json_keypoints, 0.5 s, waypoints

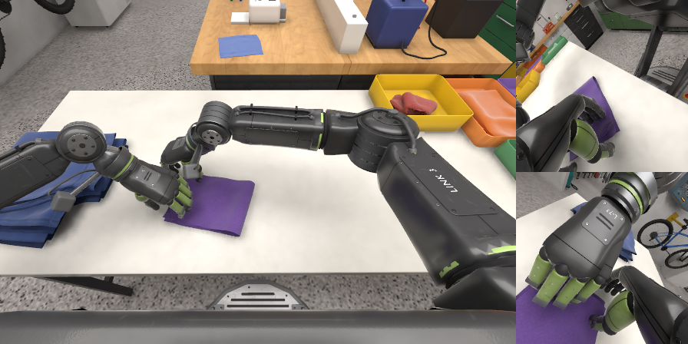R 416 192 29, 1 3 -100, 20 98 3, 52, tips 15 13 124, 21 80 125, 4 80 125, -13 80 121, -28 83 109. L 320 216 28, 1 5 -100, 20 98 6, 49, tips 15 -14 124, 21 -79 125, 4 -79 125, -12 -79 122, -27 -82 110. Base. Head 0 55. Camera 94 3 510, 57 0 -82, 0 -100 0
{"right": {"points": [414.4, 188.6, 148.8, 408.6, 157.1, 27.8, 422.7, 227.4, 30.1], "thumb": [14.8, 13.5, 124.4], "index": [20.8, 80.2, 125.5], "middle": [3.7, 80.4, 125.2], "ring": [-12.6, 80.4, 121.4], "little": [-27.7, 83.0, 108.8]}, "left": {"points": [318.9, 209.7, 147.7, 327.4, 250.3, 29.8, 313.5, 182.3, 26.0], "thumb": [14.9, -14.3, 124.2], "index": [21.0, -78.8, 125.2], "middle": [3.6, -78.8, 124.9], "ring": [-12.5, -79.2, 121.9], "little": [-27.5, -81.8, 109.7]}, "base": [0.0, 0.0, 0.000], "head": [-0.001, 0.961]}

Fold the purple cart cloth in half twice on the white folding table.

{"right": {"points": [415.7, 188.1, 162.0, 409.7, 157.0, 40.8, 424.1, 227.3, 43.3], "thumb": [15.0, 13.7, 124.4], "index": [20.7, 80.1, 124.9], "middle": [3.8, 80.5, 125.1], "ring": [-12.5, 80.6, 121.4], "little": [-27.6, 82.9, 108.7]}, "left": {"points": [314.3, 222.7, 160.6, 326.3, 255.0, 40.6, 313.5, 186.6, 41.0], "thumb": [15.1, -14.0, 124.2], "index": [21.0, -79.0, 125.2], "middle": [3.6, -78.9, 124.8], "ring": [-12.5, -79.4, 121.9], "little": [-27.5, -82.0, 109.7]}, "base": [-0.1, 0.0, 0.000]}
